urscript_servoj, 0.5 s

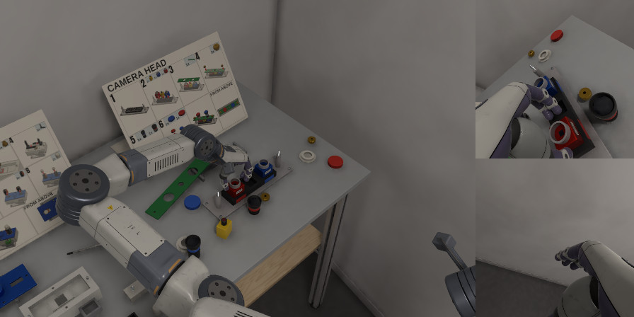R joints 117 13 -83 93 -100 96 -101, 519 42 274, 0 0 -100, 100 0 0, 96, tips 15 -12 123, 21 106 124, 4 106 125, -13 107 122, -28 104 102. L joints 65 132 -81 106 111 -40 -8, 252 665 72, 0 -4 -100, -93 -37 1, 49, tips 15 -15 125, 24 -79 126, 7 -78 125, -10 -41 65, -21 -39 59. Torso joints 605. Base. Camera -17 -206 1097, 21 67 -72, 95 -30 0
servoj([2.0398, 0.2276, -1.4425, 1.6293, -1.7377, 1.6678, -1.7583]) # right
rq_move(0) # right
set_thumb([0.015, -0.012, 0.123]) # right
set_index([0.021, 0.106, 0.124]) # right
set_middle([0.004, 0.106, 0.125]) # right
set_ring([-0.013, 0.107, 0.122]) # right
set_little([-0.028, 0.104, 0.102]) # right
servoj([1.1301, 2.3044, -1.4103, 1.8457, 1.9363, -0.7019, -0.1479]) # left
rq_move(126) # left
set_thumb([0.015, -0.015, 0.125]) # left
set_index([0.024, -0.079, 0.126]) # left
set_middle([0.007, -0.078, 0.125]) # left
set_ring([-0.010, -0.041, 0.065]) # left
set_little([-0.021, -0.039, 0.059]) # left
set_torso([0.605])
set_base([0.000, 0.000, 0.0000])

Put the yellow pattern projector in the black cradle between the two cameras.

servoj([1.2867, 2.3820, -1.3519, 1.8923, 2.1026, -0.9715, -0.5466]) # left
rq_move(127) # left
set_middle([0.007, -0.079, 0.125]) # left
set_ring([-0.010, -0.040, 0.066]) # left
set_base([0.000, 0.000, 0.0004])
